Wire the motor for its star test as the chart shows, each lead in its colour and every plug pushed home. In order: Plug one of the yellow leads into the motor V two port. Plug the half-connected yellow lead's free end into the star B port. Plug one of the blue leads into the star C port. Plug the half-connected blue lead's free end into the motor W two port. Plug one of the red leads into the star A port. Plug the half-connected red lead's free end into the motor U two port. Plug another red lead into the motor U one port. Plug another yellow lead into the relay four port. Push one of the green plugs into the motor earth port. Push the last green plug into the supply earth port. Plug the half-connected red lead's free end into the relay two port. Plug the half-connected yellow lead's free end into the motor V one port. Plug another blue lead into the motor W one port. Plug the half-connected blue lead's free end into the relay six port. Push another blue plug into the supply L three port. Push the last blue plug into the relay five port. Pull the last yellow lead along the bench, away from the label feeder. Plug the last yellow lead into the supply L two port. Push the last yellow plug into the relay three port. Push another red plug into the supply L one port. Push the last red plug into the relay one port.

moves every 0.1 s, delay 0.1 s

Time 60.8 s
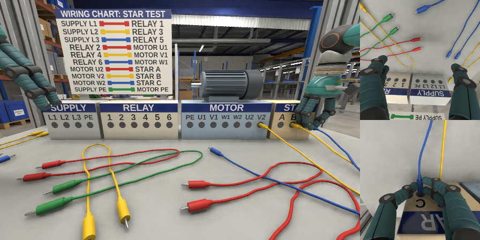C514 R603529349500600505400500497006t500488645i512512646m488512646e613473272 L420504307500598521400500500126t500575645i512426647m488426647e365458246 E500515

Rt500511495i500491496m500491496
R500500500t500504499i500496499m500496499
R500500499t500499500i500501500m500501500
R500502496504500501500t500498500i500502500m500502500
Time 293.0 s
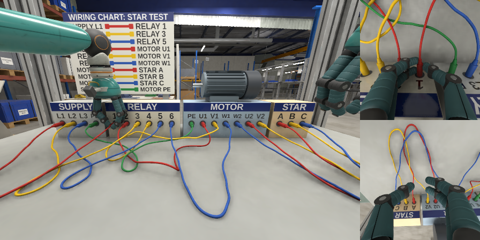C514 R576508310500598522400500500022t500480646i512519647m488519647e630455246 L439528354500600510400500504007t500513644i512490646m488488646e401476285 E500515

Lt500507502i500491501m500494501
L500499499t500504501i500495501m500496501
L500490498t500501500i500499500m500499500
L498480495t500501500i500499500m500499500
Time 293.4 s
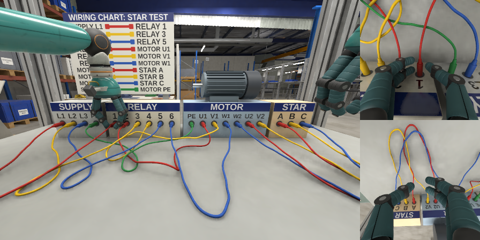C514 R576508310500598522400500500022t500480646i512519647m488519647e630455246 L439527354500600510400500504021t500520646i512481647m488482647e401476285 E500515

L492473482501499500500e480485489
L486473468503499500500e465485479
L481477458504499500500e458487470
L479483453503499499500e458489466
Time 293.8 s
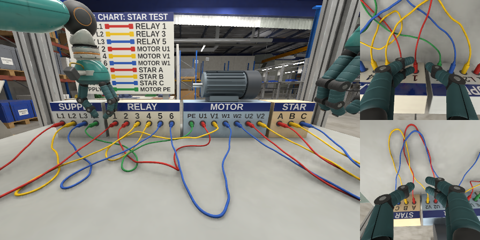C514 R576508310500598522400500500022t500480646i512519647m488519647e630455246 L435516345500599513400499503022t500520646i512481647m488481647e393470280 E500515

L478486453503498499500
L479489452502498499500i500501500
L479488452503499499500
L479490453503499500500
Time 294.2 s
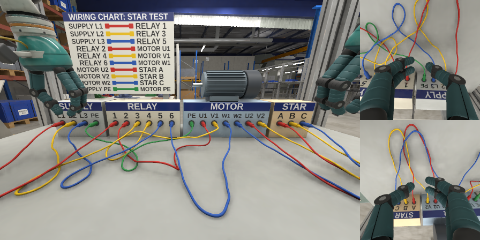C514 R576508310500598522400500500022t500480646i512519647m488519647e630455246 L426510324500598519400500501022t500520646i512481647m488481647e376465265 E500515

L483493462502499500500
L489495474501499500500
L494498487
hold
